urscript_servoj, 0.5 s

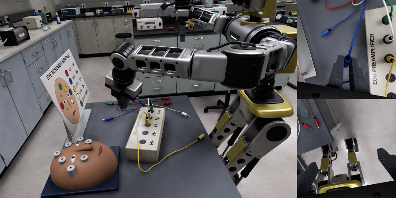R joints 105 38 -65 117 -62 113 -93, 315 -130 277, 0 0 -100, 0 -100 0, 110. L joints 102 53 -101 79 -67 71 -94, 546 267 138, 18 -37 -91, -87 38 -32, 11. Torso joints 398. Base. Camera 407 880 487, 7 -88 -48, -100 -6 -5
servoj([1.8335, 0.6596, -1.1422, 2.0359, -1.0852, 1.9748, -1.6162]) # right
rq_move(0) # right
servoj([1.7748, 0.9296, -1.7627, 1.3821, -1.1662, 1.2409, -1.6354]) # left
rq_move(228) # left
set_torso([0.398])
set_base([0.000, 0.000, 0.0000])

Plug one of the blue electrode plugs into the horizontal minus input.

servoj([1.6282, 1.0941, -1.6607, 1.1047, -0.6879, 1.6014, -1.7555]) # left
rq_move(254) # left
set_base([0.000, 0.000, -0.0001])
